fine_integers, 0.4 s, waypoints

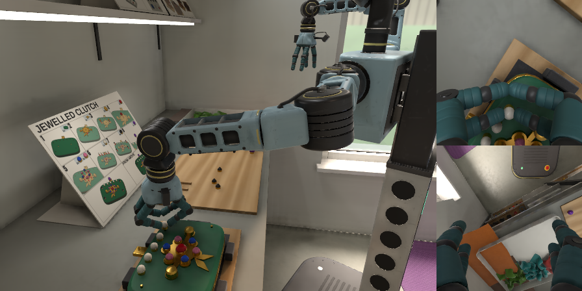R 365 -247 327, 0 0 -100, 0 100 0, 112, tips 19 -66 131, 19 66 131, -19 66 131, -19 -66 131. L 293 625 57, 12 -7 -99, -49 -87 0, 0, tips 19 6 108, 19 -7 108, -19 -13 109, -19 13 109. Base. Camera -167 1001 476, 58 -73 -36, -78 -62 0
36510,-24740,32699,2,-31397,-8,11170,1858,-6585,13116,1857,6569,13122,-1857,6569,13121,-1857,-6569,13122,29345,62500,5686,29973,-7916,2100,0,1859,592,10811,1857,-654,10789,-1857,-1274,10933,-1857,1272,10908,0,0,0

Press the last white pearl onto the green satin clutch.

36495,-24748,32703,2,-31391,-29,11170,1858,-6583,13116,1857,6567,13123,-1857,6567,13123,-1857,-6567,13123,29307,62484,5117,29972,-7916,2100,0,1859,518,10759,1857,-376,10616,-1857,-826,10608,-1857,825,10616,-6,6,1
